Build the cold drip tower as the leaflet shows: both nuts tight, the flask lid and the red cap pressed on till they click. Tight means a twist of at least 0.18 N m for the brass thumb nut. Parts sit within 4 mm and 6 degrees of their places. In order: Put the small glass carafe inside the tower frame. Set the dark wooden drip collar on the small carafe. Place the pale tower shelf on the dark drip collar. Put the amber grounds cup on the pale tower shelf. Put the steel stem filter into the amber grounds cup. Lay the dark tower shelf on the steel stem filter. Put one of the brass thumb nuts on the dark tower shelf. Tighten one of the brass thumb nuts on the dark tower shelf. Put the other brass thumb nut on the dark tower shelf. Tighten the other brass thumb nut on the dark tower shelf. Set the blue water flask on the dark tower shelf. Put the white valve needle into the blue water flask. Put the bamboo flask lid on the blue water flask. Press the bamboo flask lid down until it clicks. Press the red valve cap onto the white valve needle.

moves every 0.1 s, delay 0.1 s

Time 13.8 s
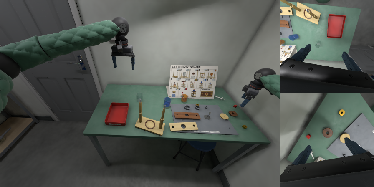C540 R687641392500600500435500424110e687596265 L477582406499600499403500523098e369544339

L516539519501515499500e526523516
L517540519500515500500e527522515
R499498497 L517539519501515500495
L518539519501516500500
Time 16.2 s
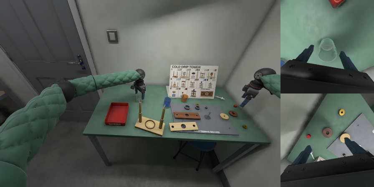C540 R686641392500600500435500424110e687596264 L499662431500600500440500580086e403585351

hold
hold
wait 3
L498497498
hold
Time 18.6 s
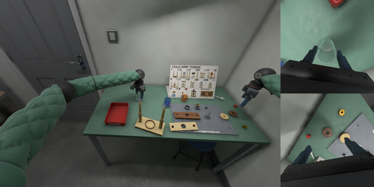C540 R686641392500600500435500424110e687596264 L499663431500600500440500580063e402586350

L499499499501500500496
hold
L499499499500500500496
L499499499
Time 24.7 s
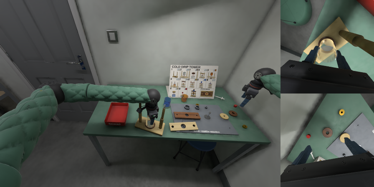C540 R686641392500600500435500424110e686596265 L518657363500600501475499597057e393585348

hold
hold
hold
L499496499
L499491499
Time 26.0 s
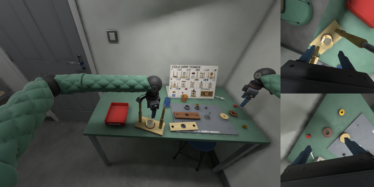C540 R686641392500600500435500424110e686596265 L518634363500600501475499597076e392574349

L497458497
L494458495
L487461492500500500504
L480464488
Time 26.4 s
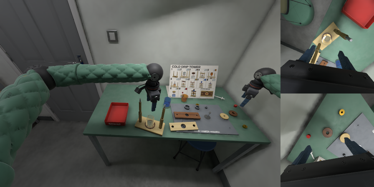C540 R686641392500600500435500424110e686596265 L516618362500600501475499597076e390565350

L471469483500500500508
L464473480
L460479480499500500505e465491484
L459483482500500499500e465493481
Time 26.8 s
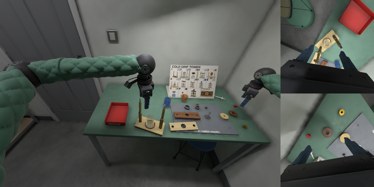C540 R686641392500600500435500424110e687596265 L504606355500600501475499597090e380558345

L463488486501501496503e461499478
L472493490503503490500
L479496495505505486504
L480496497506505485500
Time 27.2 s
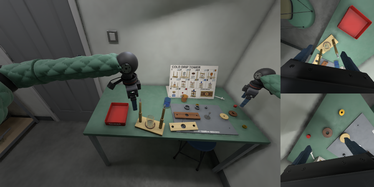C540 R687641392500600500435500424110e687596265 L492602351507600503477499597093e363558335

L479498497506505484503
L479498498506505484500
L480499499506505484503
L481499499506505484500
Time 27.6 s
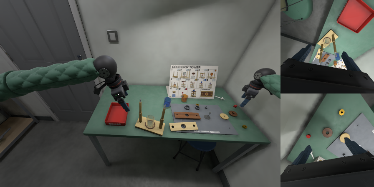C540 R687641392500600500435500424110e687596265 L484601350529595510484494598100e345566320

L481499499506504485503
L482499499505504486500
L483499499504504487500
L485499499504504489500
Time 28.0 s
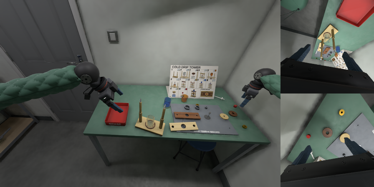C540 R687641392500600500435500424110e687597265 L476601350551585515489489599106e332574304

L488498499504503491503
L490498499503502492500
L492498499502501494500
L494499499501501496500
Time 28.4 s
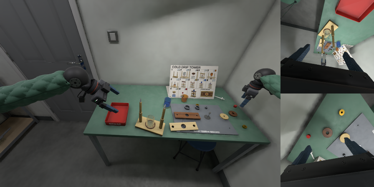C540 R687641392500600500435500424110e687597266 L472601350562577517491486599109e324578291

hold
hold
L499499498
hold
hold
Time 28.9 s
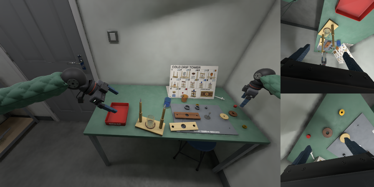C540 R687641392500600500435500424110e687597266 L471601350564575517491485599109e323579288

hold
hold
L500500499
hold
hold
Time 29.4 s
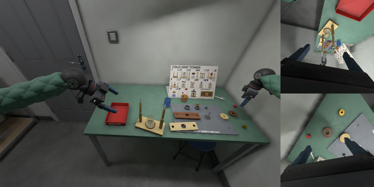C540 R687641392500600500435500424110e687597266 L471601350564575517491485599109e323579288

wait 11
R499502498500500500496
R499507498500500500489
R499514498
R500520497500500500490
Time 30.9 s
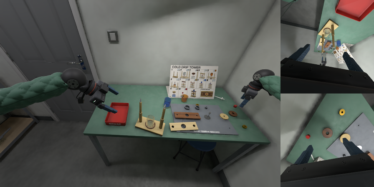C540 R687644392500600500435500424099e687597266 L471601350564575517491485599109e323579288

R500526497
R499529497500500500491
R499529497
R499526497501500499496
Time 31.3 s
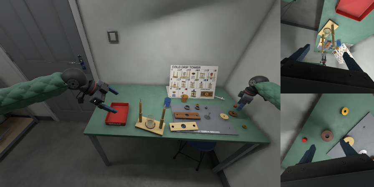C540 R687655392500600499435499424080e686602265 L471601350564575517491485599109e323579288

R499523497
R500519498
R500517498
R500516498
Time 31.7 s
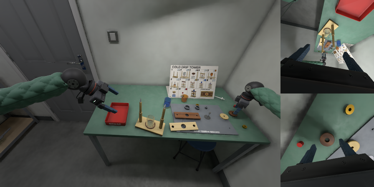C540 R687665392501600500435500424076e684606264 L471601350564575517491485599109e323579288

R499515498
R499513499
R499510499
R500506498
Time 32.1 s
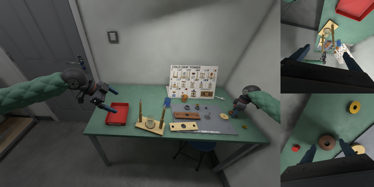C540 R687672391501600500435500424076e683609264 L471601350564575517491485599109e323579288

R500502498
hold
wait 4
R499496498
hold
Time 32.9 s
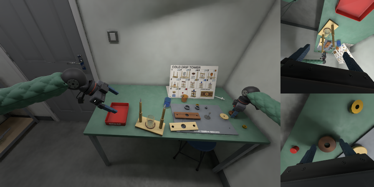C540 R687673391501600500435501424076e683610264 L471601350564575517491485599109e323579288

hold
R499498498
hold
R500498498500500500494
R500500499
R500501500500500500493
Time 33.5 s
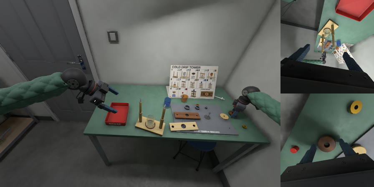C540 R687673391501600500435501424076e683610264 L471601350564575517491485599109e323579288

hold
R500498499500500500493
hold
R499497498500500500493
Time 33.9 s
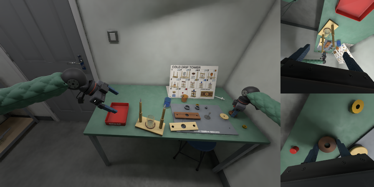C540 R687674391501600500435500424059e682610264 L471601350564575517491485599109e323579288

hold
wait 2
R500498499500500500493
R500498499500500500504
hold
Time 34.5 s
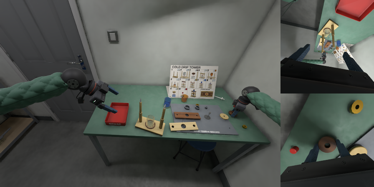C540 R687674391500600500435500424056e682610264 L471601350564575517491485599109e323579288

hold
R499498498
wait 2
R499493499
R498487498
R497478498
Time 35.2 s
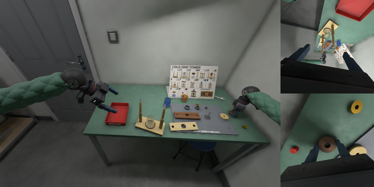C540 R687673391500600500435500424056e682610264 L471601350564575517491485599109e323579288

R496472497
R495464497
R494459497
R490453496
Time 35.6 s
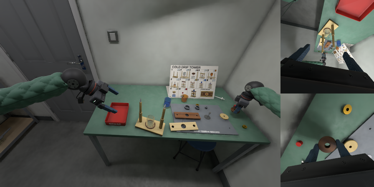C540 R686663391501600500435500424056e685605264 L471601350564575517491485599109e323579288

R485451495
R479453494
R473456493
R467461492500501500500
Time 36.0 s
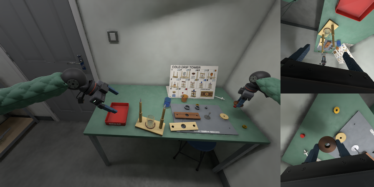C540 R680644390501600500435500424056e688597263 L471601350564575517491485599109e323579288

R463465492500502500500e503486506
R458472492500503501500e505478506
R454477491500503501500e502486509
R452481490500503501500e499496510
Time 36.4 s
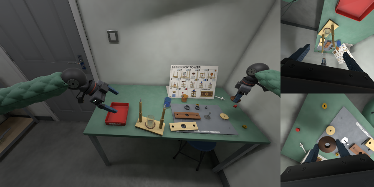C540 R663629387501600500433501426056e690590263 L471601350564575517491485599109e323579288

R451486490e499491513
R451488491500502500500e499493513
R450490490500502500500e494510516
R450491490500503501500e492516519
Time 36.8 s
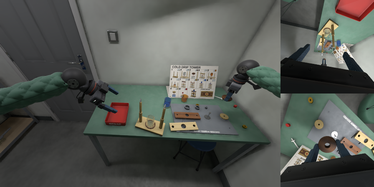C540 R646625384501600500431501428056e690584266 L471601350564575517491485599109e323579288

R451491491e492512521
R451491492500502500500e492510523
R450492492500502500500e489516526
R451491491500503501500e488515527
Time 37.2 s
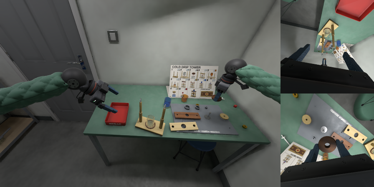C540 R623622381501600500428501430056e688587273 L471601350564575517491485599109e323579288

R450492490e487518527
R450491491500502500500e486516530
R449491491500502500500e486507533
R448490491500503500500e485503536
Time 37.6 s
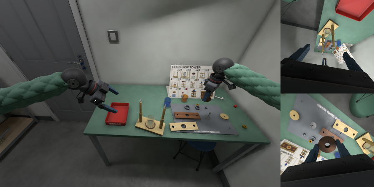C540 R603619377501600500426501433056e684591282 L471601350564575517491485599109e323579288

R449490491e484503536
R450491491500502501500e482503537
R451490491500502501500e482497537
R450490491500503501500e480496539
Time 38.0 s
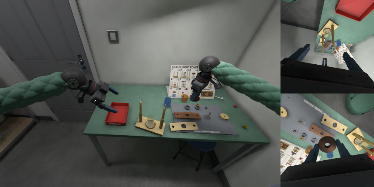C540 R585616374501600500424501435056e679591295 L471601350564575517491485599109e323579288

R450490491e478495540
R450491491500502500500e477494541
R451491491500502500500e473493542
R449491491500502500500e473491542
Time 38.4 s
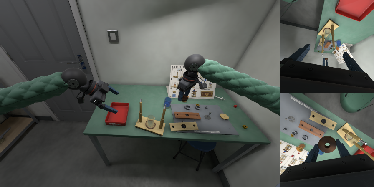C540 R563612371501600500422501438056e672587310 L472601350564575517491485599109e323579288

R449491491500502501500e470487542
R451491492500503501500e469487540
R451492492e466486540
R452493491500502500500e465487539
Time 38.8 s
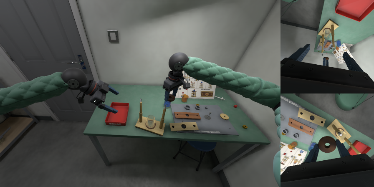C540 R542609367501600500420500441056e661582327 L472601350564575517491485599109e324579288

R454495492500502500500e464495536
R460503493500502501500e466506528 Le500499502
R467512494e471512521
R480520496500501501500
